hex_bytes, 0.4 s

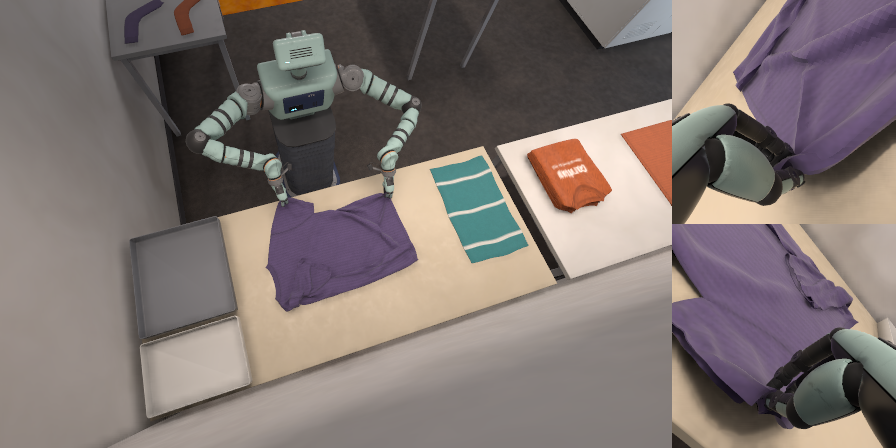R -202 1367 608, 0 100 0, 30 0 -95, 0, tips 13 37 103, 18 48 105, 2 44 104. L 276 1391 663, 0 100 0, -30 0 96, 0, tips 13 -35 103, 17 -48 105, 5 -47 105. Base. Camera 1430, 2 94 34, 100 -3 0

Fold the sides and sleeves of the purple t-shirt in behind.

8009425EC7A98037B0FFF8008008008008008008008008007DD79273F800800800FFF800800800800800800800800800800800800
